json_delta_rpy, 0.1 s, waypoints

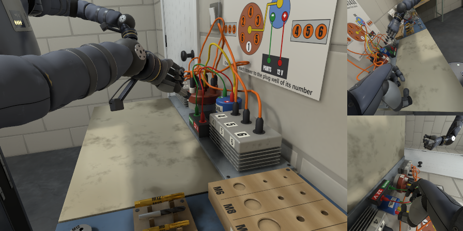R 526 -139 141, 83 3 -56, -4 100 0, 11, tips 18 28 106, 18 65 108, 6 43 74, -10 40 66, -22 39 59. L 393 241 142, -16 -6 -98, -34 94 0, 11, tips 17 -29 106, 18 -65 107, 7 -44 74, -10 -40 66, -22 -39 59. Base. Camera 372 -721 321, 18 91 -37, 98 -21 -6

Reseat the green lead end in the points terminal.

{"right": {"position": {"x": 0.9, "y": 51.0, "z": -10.0}, "rotation": {"roll": 0.1, "pitch": 3.0, "yaw": -8.2}, "thumb": {"thumb_x": -0.1, "thumb_y": -0.6, "thumb_z": 0.2}, "index": {"index_x": 0.0, "index_y": -0.3, "index_z": -0.1}, "middle": {"middle_x": -0.1, "middle_y": 0.2, "middle_z": 0.3}, "ring": {"ring_x": -0.1, "ring_y": 0.0, "ring_z": 0.1}, "little": {"little_x": 0.2, "little_y": 0.0, "little_z": 0.0}}, "left": {"position": {"x": -0.1, "y": 0.8, "z": -0.1}, "thumb": {"thumb_x": 0.1, "thumb_y": -0.1, "thumb_z": 0.0}, "index": {"index_x": -0.1, "index_y": 0.2, "index_z": 0.0}, "middle": {"middle_x": -0.1, "middle_y": 0.0, "middle_z": -1.7}, "ring": {"ring_x": -0.1, "ring_y": -0.2, "ring_z": -0.9}, "little": {"little_x": 0.4, "little_y": -0.2, "little_z": -0.4}}, "base": {"forward": -0.1, "left": 0.0, "turn_left": 0.0}}
